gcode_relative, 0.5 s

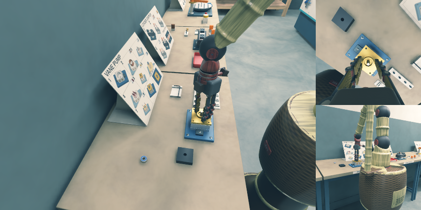R 485 -61 84, 0 0 -100, 62 -79 0, 44. Camera 585 487 613, 11 -73 -67, -99 -11 -4

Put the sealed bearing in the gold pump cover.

G91 G1 X0.3 Y-0.1 Z6.3 A0.0 B0.0 C0.0 S50.5
